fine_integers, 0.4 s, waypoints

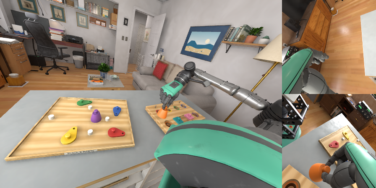R 257 -511 155, 2 0 -100, 30 95 1, 6, tips 15 32 124, 16 60 126, 7 46 63, -10 43 56, -22 41 51. L 447 220 385, 0 0 -100, -100 0 0, 96, tips 15 12 123, 21 -106 124, 4 -106 125, -13 -107 122, -28 -104 102. Base. Head -55 20. Camera 178 -76 416, 43 -77 -47, -79 -57 21
25691,-51051,15481,4753,30885,80,636,1547,3151,12415,1564,6022,12557,669,4553,6293,-966,4320,5568,-2183,4142,5095,44721,21995,38536,22204,-22191,-17,9600,1506,1202,12307,2109,-10567,12423,400,-10621,12530,-1253,-10690,12154,-2813,-10437,10222,0,0,0,-9640,3542

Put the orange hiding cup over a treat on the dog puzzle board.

20882,-55188,11441,4729,30973,3,0,1683,4145,12123,1698,5092,12288,663,4468,6351,-976,4344,5553,-2149,4143,5094,44733,21997,38531,22212,-22195,-21,9600,1506,1202,12308,2109,-10567,12423,400,-10621,12530,-1253,-10690,12154,-2813,-10437,10222,-12,-2,-1,-9635,3541
